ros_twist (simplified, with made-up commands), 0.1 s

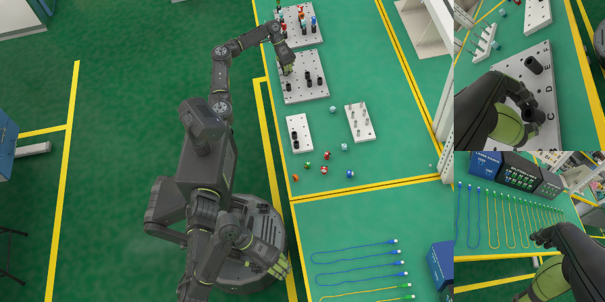R 316 -401 332, 0 0 -100, 94 -34 0, 96, tips 15 -12 123, 21 106 124, 4 106 125, -13 107 122, -28 104 102. L 246 649 43, 0 0 -100, -59 80 0, 17, tips 14 -31 124, 24 -63 125, 5 -63 125, -10 -43 56, -22 -42 51. Camera 519 -871 1750, -24 51 -83, 97 15 -19

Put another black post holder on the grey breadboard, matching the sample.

right_twist: {linear: {x: 0.000, y: 0.000, z: 0.000}, angular: {x: 0.00, y: 0.00, z: 0.00}}
right_gripper: {position: 0.096}
right_thumb: {thumb_x: 0.000, thumb_y: 0.000, thumb_z: 0.000}
right_index: {index_x: 0.000, index_y: 0.000, index_z: 0.000}
right_middle: {middle_x: 0.000, middle_y: 0.000, middle_z: 0.000}
right_ring: {ring_x: 0.000, ring_y: 0.000, ring_z: 0.000}
right_little: {little_x: 0.000, little_y: 0.000, little_z: 0.000}
left_twist: {linear: {x: 0.000, y: 0.000, z: 0.000}, angular: {x: 0.00, y: 0.00, z: 0.00}}
left_gripper: {position: 0.023}
left_thumb: {thumb_x: -0.001, thumb_y: 0.028, thumb_z: 0.003}
left_index: {index_x: 0.001, index_y: -0.024, index_z: 0.003}
left_middle: {middle_x: -0.001, middle_y: -0.022, middle_z: 0.002}
left_ring: {ring_x: 0.000, ring_y: 0.000, ring_z: 0.000}
left_little: {little_x: 0.000, little_y: 0.000, little_z: 0.000}
